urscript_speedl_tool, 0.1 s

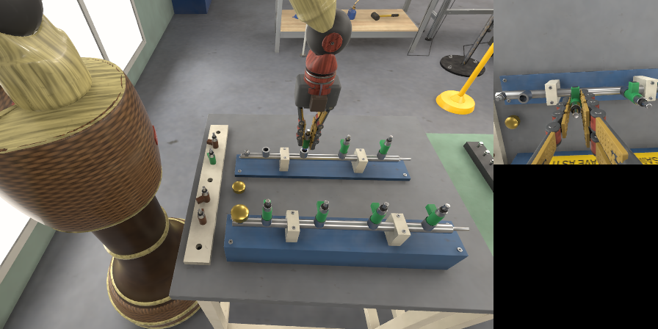R 148 508 516, 0 100 0, 100 0 -5, 17. Base. Camera 631, -2 76 65, 100 2 0

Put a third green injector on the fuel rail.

speedl(in_tool([-0.001, 0.002, 0.037, 0.00, 0.00, 0.00]), a=5)
rq_move(255)
set_base([0.000, 0.000, 0.00])
